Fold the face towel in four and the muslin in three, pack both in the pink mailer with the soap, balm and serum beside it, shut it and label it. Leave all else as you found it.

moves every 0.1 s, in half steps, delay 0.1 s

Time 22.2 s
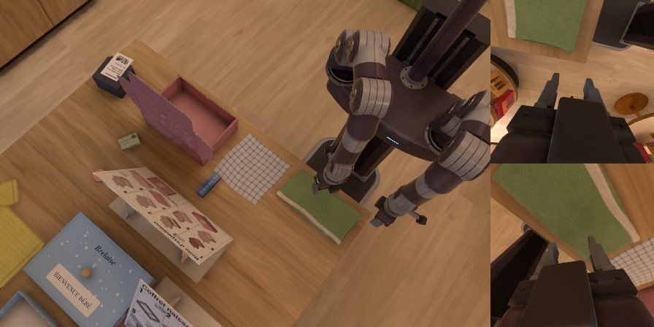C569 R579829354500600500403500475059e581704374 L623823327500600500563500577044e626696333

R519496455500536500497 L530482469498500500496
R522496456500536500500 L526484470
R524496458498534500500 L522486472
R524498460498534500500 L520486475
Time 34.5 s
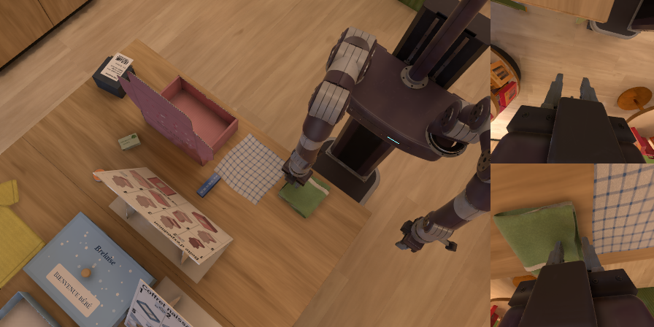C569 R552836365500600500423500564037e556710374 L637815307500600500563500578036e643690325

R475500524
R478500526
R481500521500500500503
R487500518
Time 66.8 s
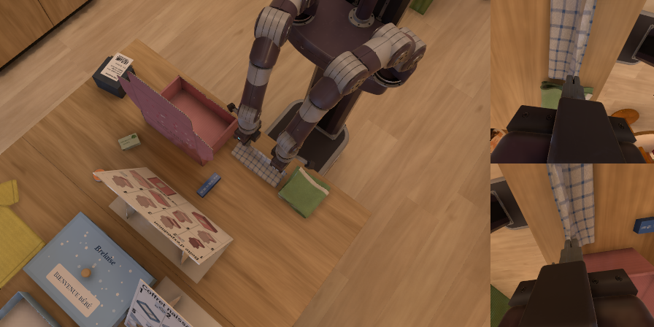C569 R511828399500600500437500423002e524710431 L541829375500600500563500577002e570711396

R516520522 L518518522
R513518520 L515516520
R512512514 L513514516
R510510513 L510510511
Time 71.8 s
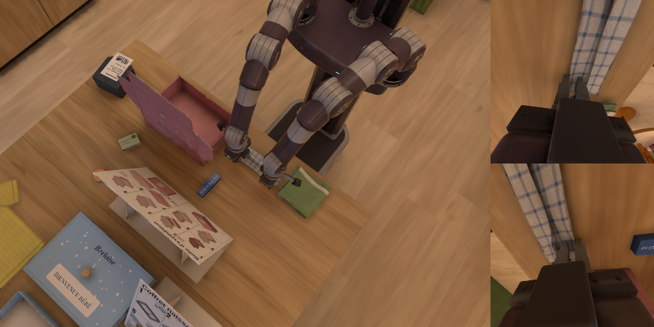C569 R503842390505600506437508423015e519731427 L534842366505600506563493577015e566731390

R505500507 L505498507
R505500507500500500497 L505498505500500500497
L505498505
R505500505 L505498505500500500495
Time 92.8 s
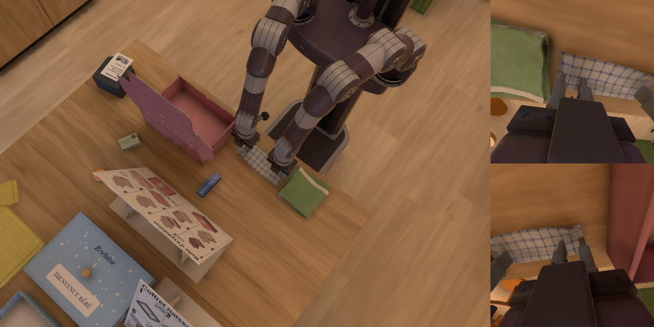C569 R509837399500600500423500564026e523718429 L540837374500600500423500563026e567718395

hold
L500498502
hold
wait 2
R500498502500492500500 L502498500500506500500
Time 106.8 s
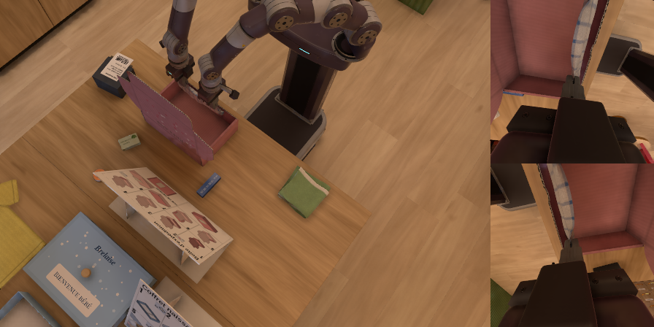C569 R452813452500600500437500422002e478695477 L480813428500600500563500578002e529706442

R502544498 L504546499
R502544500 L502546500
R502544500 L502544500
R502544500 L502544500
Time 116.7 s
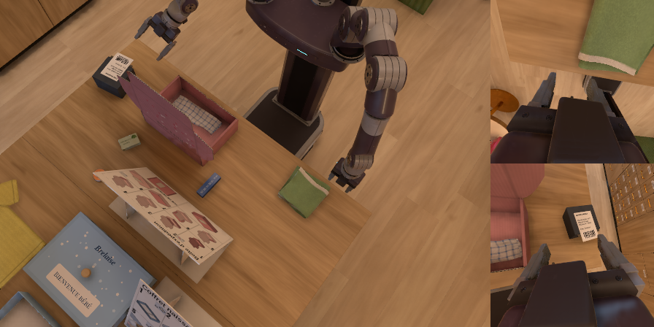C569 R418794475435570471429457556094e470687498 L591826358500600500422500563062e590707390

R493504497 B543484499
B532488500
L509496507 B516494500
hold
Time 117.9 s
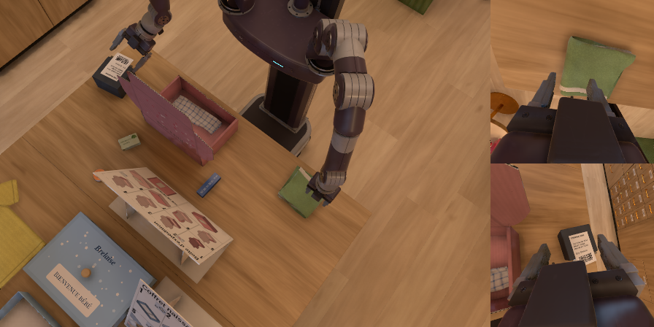C569 R400795464435571472429457556094e453687488 L572826347500600500423500563062e573707380

Re509504503 L502508500505500505497
L504518499510500511490
L508528499513500518500
L508536499516500522500
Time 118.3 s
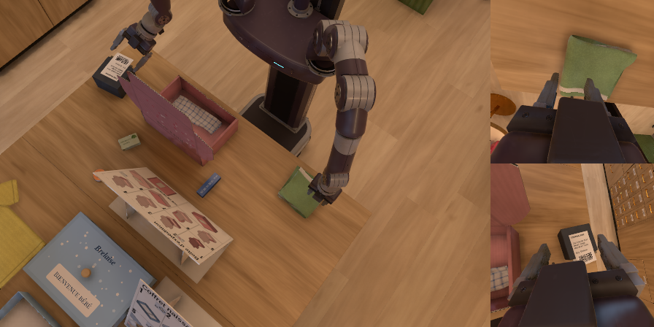C569 R400795464435571472429457556094e455687488 L573828347497600504423495563052e574710379

L506542501513500516500
L504542501505500509500
L502534502503500504500
L500524502500500502503
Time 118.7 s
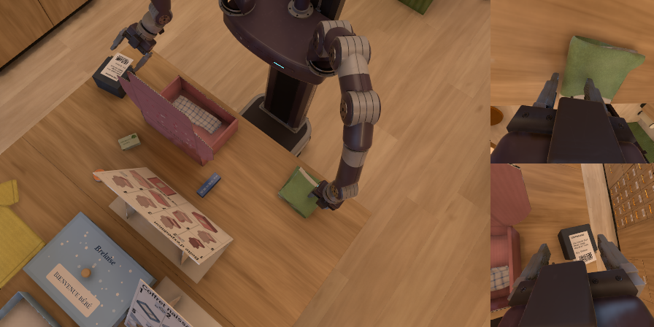C569 R400795464435571472429457556094e455687488 L574837347485598513424480562052e580721375

L500510502
L501502504500498500490
L499498504
L497498505500500502493
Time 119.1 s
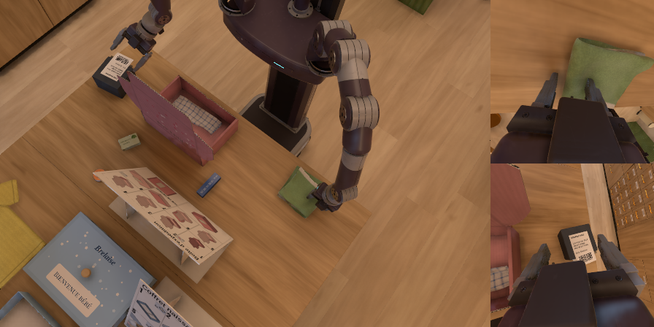C569 R400795464435571471429457556094e455687488 L574840347484598513424479562047e580724374

L497498505
L497500507502500502496
L495500507503500504500
L495498505503500504494
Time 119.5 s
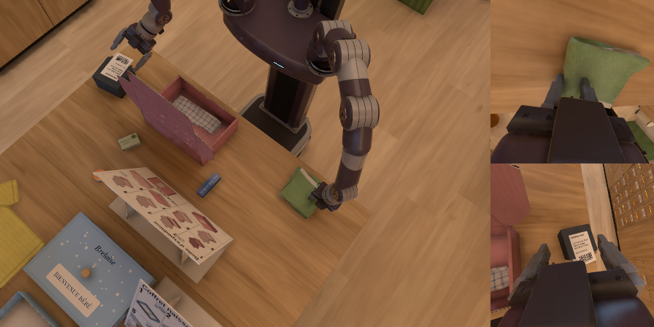C569 R400795464435571472429457556094e455687488 L573840348483597514424478561036e580724374

L495498505503500504500
L495498505503500504496
L495498505503500504500
L497498507503500506494
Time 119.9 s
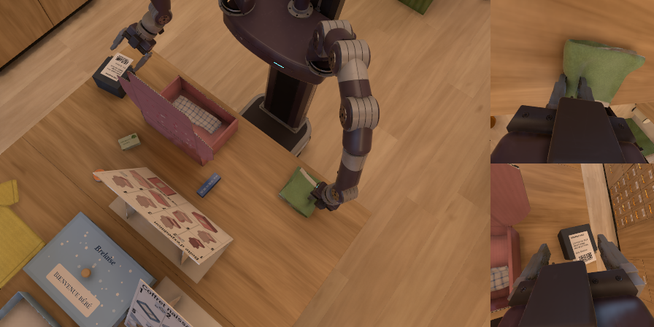C569 R400795464435571472429457556094e455687488 L572840348480597516425475561026e580724374

L497498507505500505500
L497498507505500505500
hold
hold
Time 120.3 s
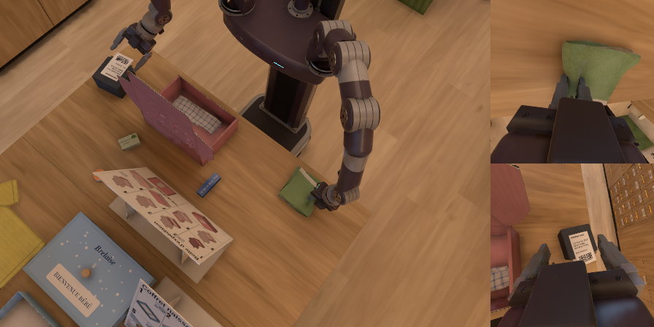C569 R400795464435571472429457556094e455687488 L571840349477595519426470560021e581725374

hold
L500500502500500500493
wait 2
L498498502500500500504
L498498502500500500504
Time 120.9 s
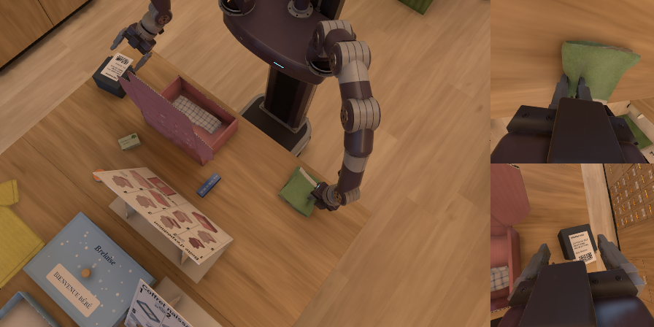C569 R400795464435571472429457556094e455687488 L571840349476595520426469560021e581726374

L500500502
L500500502498500500490
L500500502498500500493
hold
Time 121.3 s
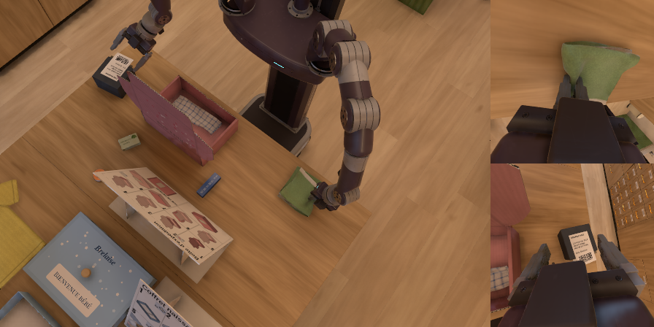C569 R400795464435571472429457556094e455687488 L571840349476595520426469560011e581726374

hold
L500500502500500500494
hold
hold
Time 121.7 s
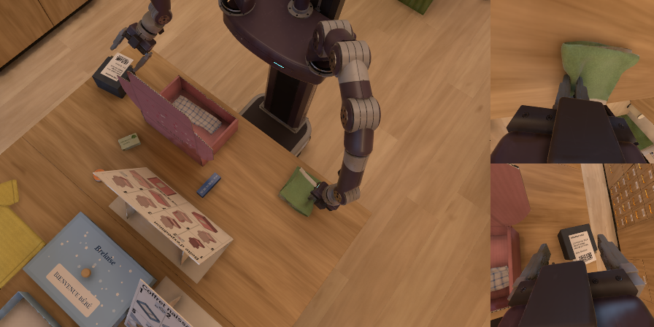C569 R400795464435571472429457556094e455687488 L571840349476595519426469560012e581726374

hold
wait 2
L497488505497500496500
L493472507495500491500
L485456510490500487500
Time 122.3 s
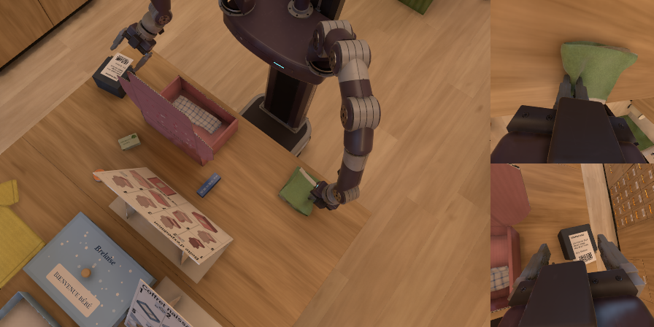C569 R400795464435571472429457556094e455687488 L571839350476595519426470560011e581724374

L478444514488500486500
L473436518487500484500
L471430523487500484500
L469430525490500485500
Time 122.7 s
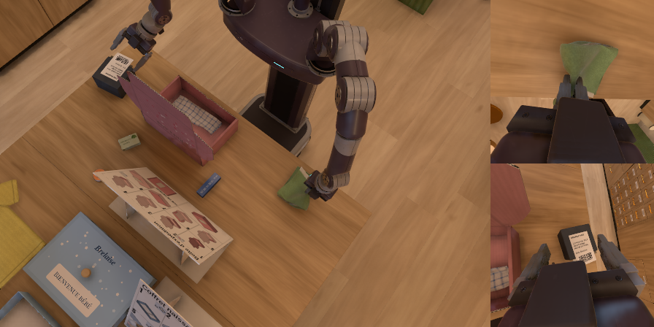C569 R400795464435571472429457556094e455687488 L565826353488599509423485562011e574710379

L467430525492500489500
L464432528493500491500
L462436528495500491500
L456444529495500491500
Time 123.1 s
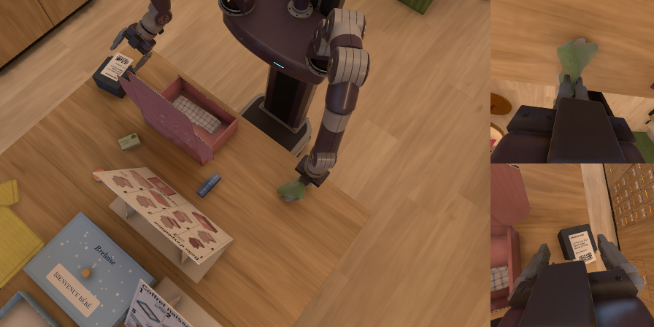C569 R400795464435571472429457556094e455687488 L559813357495600503423495563011e566695389

L452452530
L450458532498500498500
L449462536500500498500
L445464537
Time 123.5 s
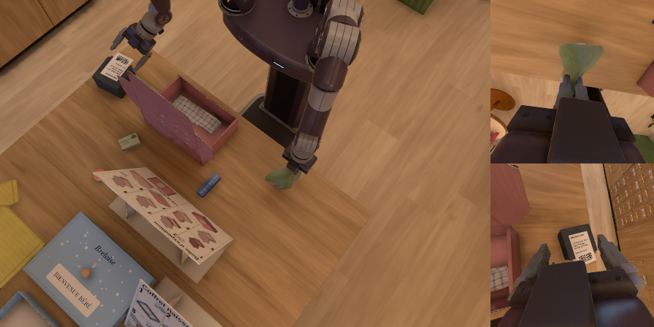C569 R400795464435571472429457556094e455687488 L548802365500600499422500563011e559686399

L443464535
L439470536
L435474536
L435480534
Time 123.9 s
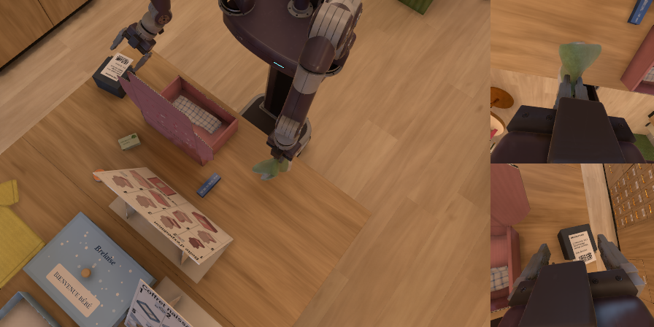C569 R400795464435571472429457556094e455687488 L535795372501600499422501563011e553681407

L438486532
L451492526
L464494518
L483496509
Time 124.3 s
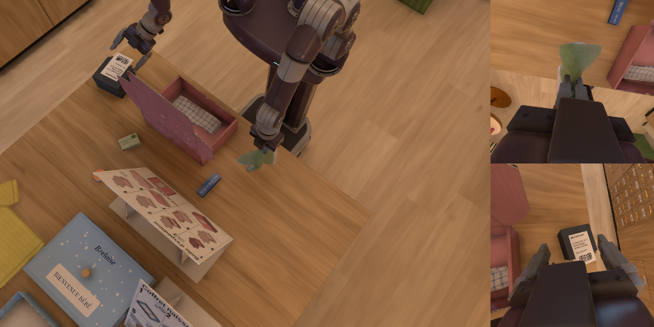C569 R400795465435571472429457556094e455687488 L524793378501600500422501563011e548680412

L496498503
hold
hold
hold
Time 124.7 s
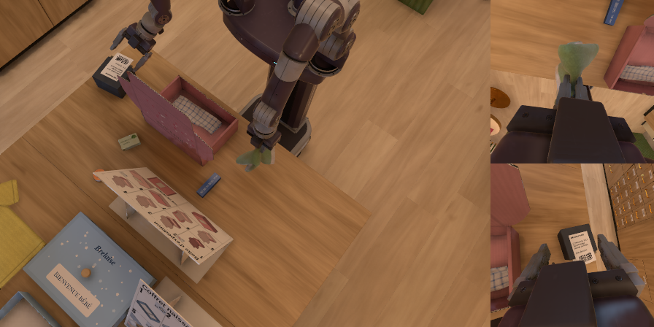C569 R400795464435571471429457556094e455687488 L521793379500600500422500563011e546680412

hold
L502498500
hold
hold
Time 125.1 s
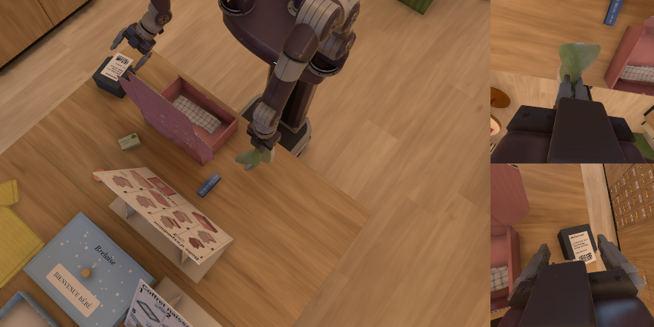C569 R400795465435571471429457556094e455687488 L521792379500600500422500563011e546680412

hold
hold
hold
hold
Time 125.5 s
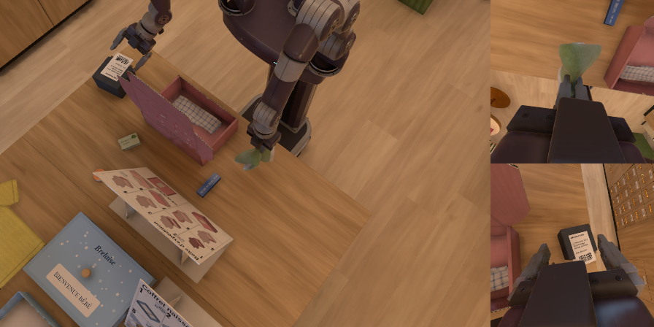C569 R400795464435571471429457556094e455687488 L521792379500600500422500563011e546680412

hold
hold
hold
hold
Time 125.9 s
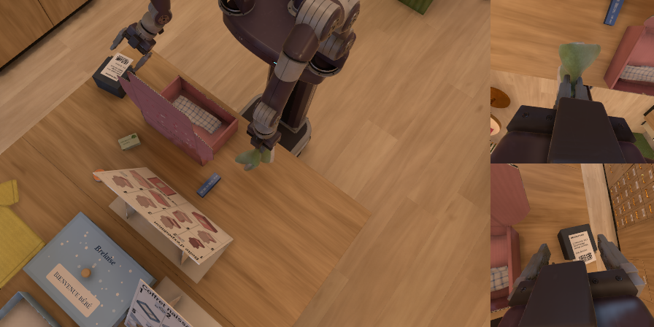C569 R400795464435571471429457556094e455687488 L521792379500600500422500563011e546680412

hold
hold
hold
hold
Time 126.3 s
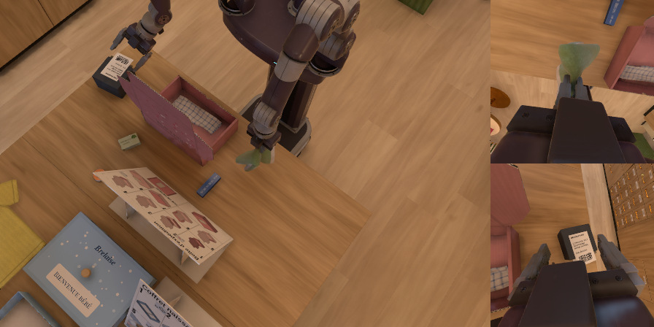C569 R400795464435571471429457556094e455687488 L521792379500600500422500563011e546680412

hold
hold
L487498508
L468496517500500502500
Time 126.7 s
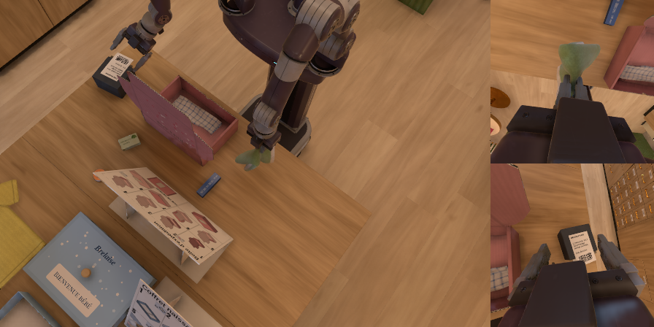C569 R400795464435571471429457556094e455687488 L521792379500600500422500563011e546680412

L452492528503500504500
L439490538503500506500
L426490544505500505500
L416492547505500507500
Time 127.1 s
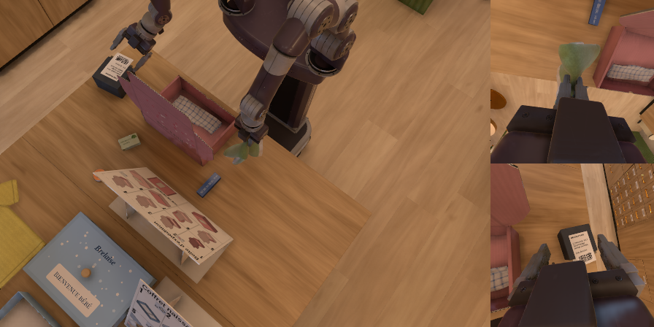C569 R400795464435571472429457556094e455687488 L509791385498600501422498563011e542680415

L415494550505500507500
L417494553505500509500
L419496555508500511500
L418498557508500511500
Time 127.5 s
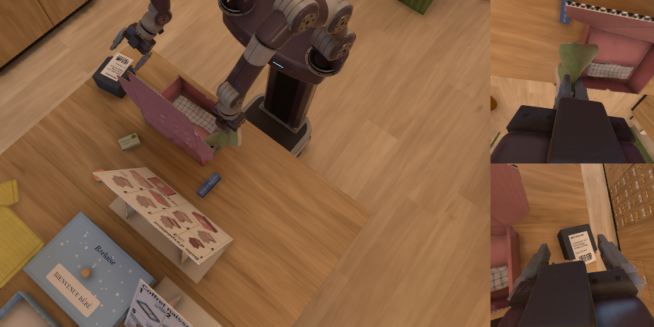C569 R400795464435571472429457556094e455687488 L493790394495600504423493563011e534682419

L418498559510500511500
L418498559510500513500
L418498559510500513500
L418498559510500513500
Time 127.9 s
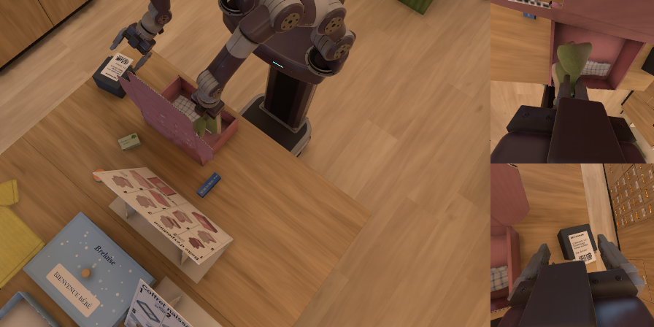C569 R400795465435571472429457556094e455687488 L473790408487599511423483562011e526685423

L422498559508500513500
L426500556508500513500
L431510553510500515500
L435524551513500516500
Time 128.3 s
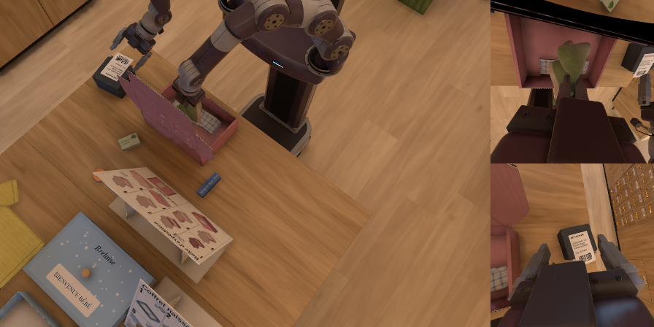C569 R400795465435571472429457556094e455687488 L456791420480597516425475561011e519690428

L440540546513500516500
L449548538510500515500
L462546530508500513500
L473534520507498509500
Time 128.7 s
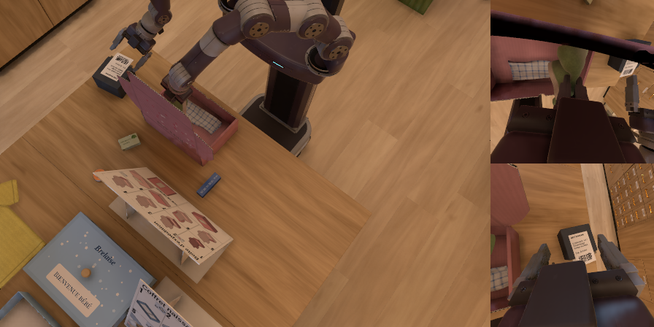C569 R400795465435571472429457556094e455687488 L445799429473594523428465559011e511699430

L487518510
L496504503501500504500
hold
hold
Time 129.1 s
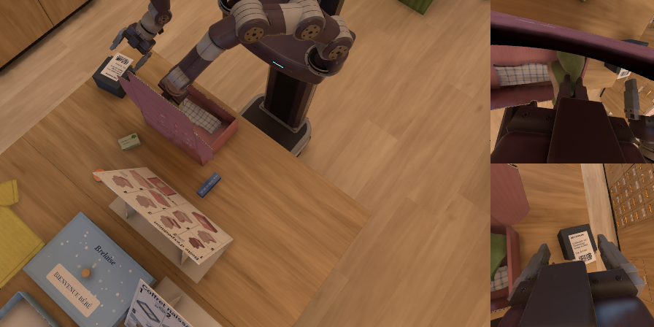C569 R400795465435571471429457556094e455687488 L441804431469592525429461558011e508704430

L504498499502500502500
hold
L504502499
L504510499
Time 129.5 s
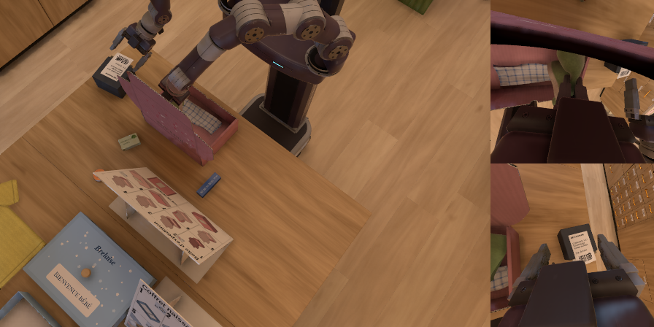C569 R400795465435571471429457556094e455687488 L441804431469592525429460558011e509704430

L508522497
L513530494
L522532486
L529530479
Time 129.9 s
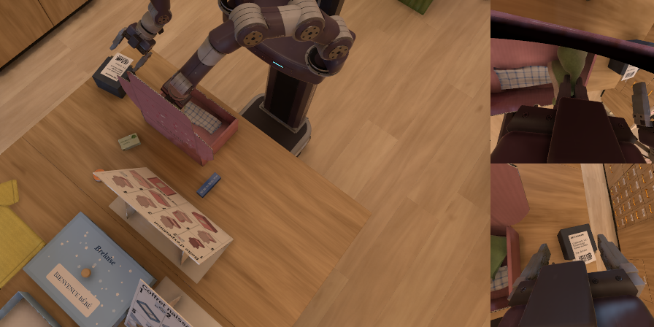C569 R400795465435571471429457556094e455687488 L443809430469592526429460558011e508707429

L534526474
L540524472500500502500
L542522469
L540522470
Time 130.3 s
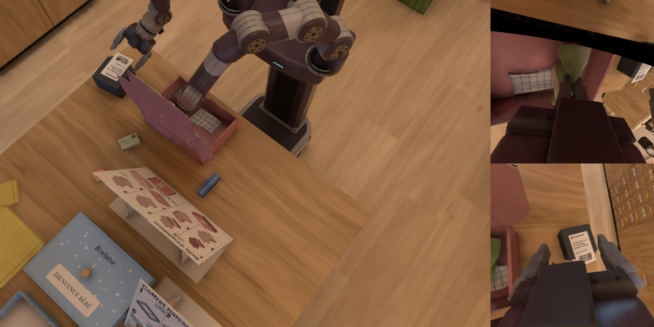C569 R400795465435571471429457556094e455687488 L450816425469591526429459558011e510709425

L540520470
L540520470
L540522470500500498500
L540526472498500498500
